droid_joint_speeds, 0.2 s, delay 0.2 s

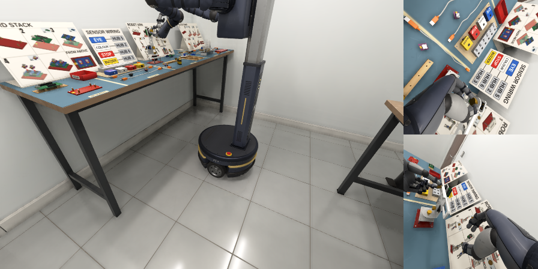R joints 78 29 -61 65 93 -59 -28, 702 -101 1092, 14 21 -97, 55 80 25, 33, tips 15 23 124, 24 71 125, 6 71 125, -10 40 66, -22 39 59. L joints 92 26 -105 108 32 -92 -105, 629 113 1069, 100 -1 -1, 1 -46 89, 6, tips 16 -32 124, 16 -61 125, 7 -45 63, -10 -43 56, -22 -42 51. Torso joints 729. Base. Camera -370 1203 1127, 39 -73 -55, -88 -48 2

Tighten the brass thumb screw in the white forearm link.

[0.00, 0.01, 0.00, 0.01, 0.00, 0.00, 0.00, 0.66, 0.000, 0.000, 0.000, 0.000, 0.000, 0.000, 0.000, 0.000, 0.000, 0.000, 0.000, 0.000, 0.000, 0.000, 0.000, -0.16, 0.37, 0.43, 0.19, 0.03, 0.46, 0.43, 0.91, -0.002, 0.029, 0.005, -0.006, -0.029, 0.006, 0.000, 0.000, 0.000, 0.000, 0.000, 0.000, 0.000, 0.000, 0.000, 0.000, 0.000, 0.000, 0.00]
